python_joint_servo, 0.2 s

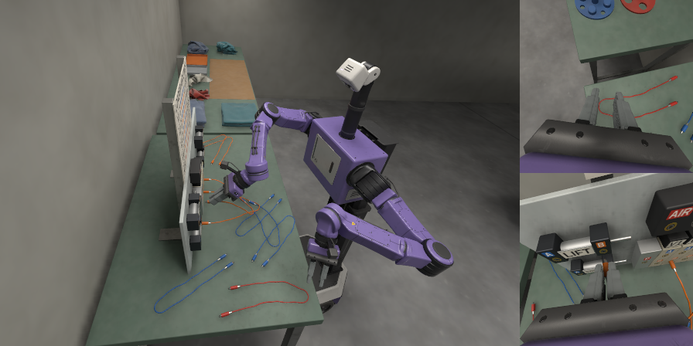R joints 112 -4 72 70 42 90 64, 640 70 222, 73 -15 -67, -20 -98 0, 10. L joints 136 102 54 137 -77 -128 -48, 395 448 164, 30 44 -85, 82 -57 0, 28. Torso joints 742. Base. Camera 771 780 954, -31 -71 -64, -94 33 8
right.servo_j([1.950, -0.075, 1.249, 1.218, 0.729, 1.575, 1.118])
right.gripper.move(0.010)
left.servo_j([2.371, 1.783, 0.936, 2.394, -1.336, -2.236, -0.841])
left.gripper.move(0.028)
torso.move(0.742)
base.move(0.000, 0.000, 0.000)

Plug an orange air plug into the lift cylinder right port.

right.servo_j([1.948, -0.072, 1.249, 1.219, 0.726, 1.570, 1.119])
right.gripper.move(0.000)
left.servo_j([2.371, 1.783, 0.936, 2.394, -1.335, -2.236, -0.840])
